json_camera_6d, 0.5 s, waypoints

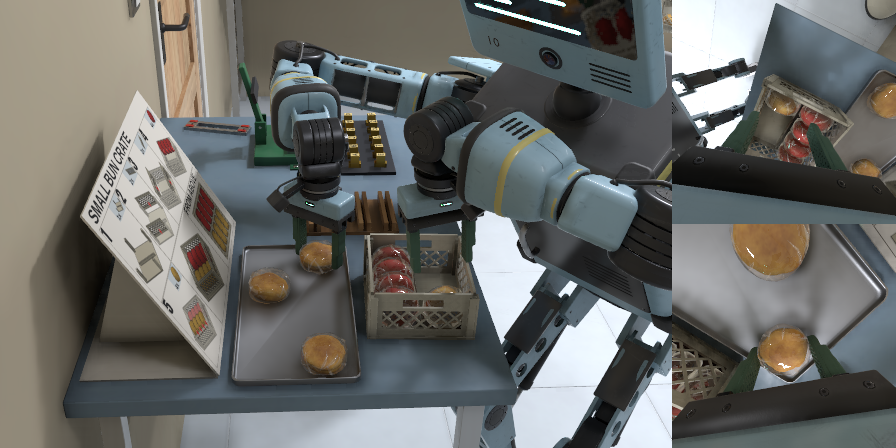R -29 50 1348, -1 86 51, -82 -30 49, 64. L 153 49 1160, 9 83 56, -97 19 -14, 67. Base. Camera 756, 1 -86 -51
{"right": {"position": [-0.029, 0.050, 1.348], "rotation": [-0.575, 0.414, -0.706, -0.818, -0.301, 0.490], "gripper": 0.064}, "left": {"position": [0.153, 0.049, 1.160], "rotation": [0.223, 0.527, -0.820, -0.971, 0.195, -0.139], "gripper": 0.067}, "base": [0.000, 0.000, 0.000]}

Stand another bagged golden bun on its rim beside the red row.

{"right": {"position": [-0.026, 0.011, 1.312], "rotation": [-0.496, 0.382, -0.780, -0.868, -0.226, 0.441], "gripper": 0.061}, "left": {"position": [0.125, 0.036, 1.145], "rotation": [0.913, 0.278, -0.298, -0.407, 0.657, -0.635], "gripper": 0.067}, "base": [0.000, 0.000, 0.000]}
